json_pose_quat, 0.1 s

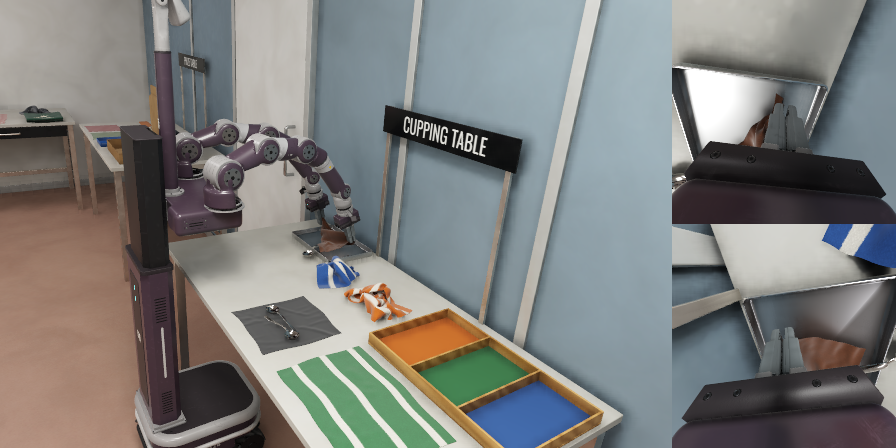R 631 -119 76, 30 -1 -96, -96 1 -30, 6. L 632 122 69, 27 0 -96, 96 -1 27, 5. Base. Camera -507 -1696 885, 52 77 -36, 84 -54 6
{"right": {"position": [0.631, -0.119, 0.076], "rotation": [0.104, -0.694, 0.704, -0.107], "gripper": 0.006}, "left": {"position": [0.632, 0.122, 0.069], "rotation": [0.097, 0.704, 0.697, 0.095], "gripper": 0.005}, "base": [0.000, 0.000, 0.000]}

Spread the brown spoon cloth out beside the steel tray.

{"right": {"position": [0.625, -0.119, 0.088], "rotation": [0.113, -0.693, 0.703, -0.115], "gripper": 0.004}, "left": {"position": [0.626, 0.120, 0.083], "rotation": [0.108, 0.702, 0.696, 0.108], "gripper": 0.004}}
